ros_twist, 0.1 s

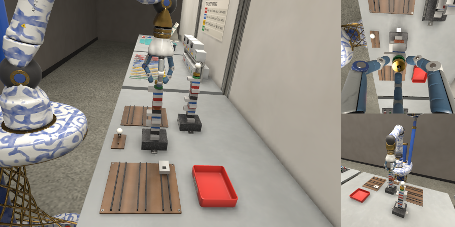R 485 66 268, 0 0 -100, 89 -46 0, 41, tips 0 -29 147, 24 14 147, -25 14 146. Base. Camera 441 -706 513, 12 89 -43, 99 -8 10

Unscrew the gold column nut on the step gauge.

twist: {linear: {x: 0.000, y: 0.000, z: 0.000}, angular: {x: 0.01, y: 0.00, z: -2.30}}
gripper: {position: 0.041}
thumb: {thumb_x: 0.000, thumb_y: 0.000, thumb_z: 0.000}
index: {index_x: 0.000, index_y: 0.000, index_z: 0.000}
middle: {middle_x: 0.000, middle_y: 0.000, middle_z: 0.000}
cmd_vel: {linear: {x: 0.000, y: 0.000}, angular: {z: 0.00}}
